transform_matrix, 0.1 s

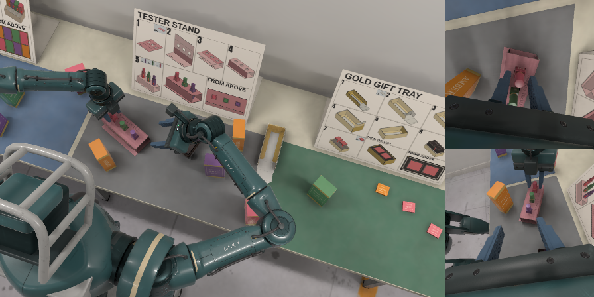R 417 -59 204, -7 75 -66, 100 8 -2, 59. L 466 149 79, -1 0 -100, 94 -35 -1, 31. Base. Camera 10 -414 1445, 33 13 -94, 36 -93 0
right matrix: -0.038 0.997 -0.069 0.417 0.660 0.076 0.747 -0.059 0.750 -0.017 -0.661 0.204; gripper: 0.059
left matrix: 0.348 0.937 -0.010 0.466 0.937 -0.348 -0.004 0.149 -0.007 -0.008 -1.000 0.079; gripper: 0.031
base: 0.000 0.000 0.000

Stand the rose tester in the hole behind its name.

right matrix: -0.038 0.997 -0.069 0.416 0.660 0.076 0.747 -0.059 0.750 -0.017 -0.661 0.204; gripper: 0.099
left matrix: 0.348 0.937 -0.011 0.465 0.937 -0.348 -0.004 0.149 -0.008 -0.008 -1.000 0.102
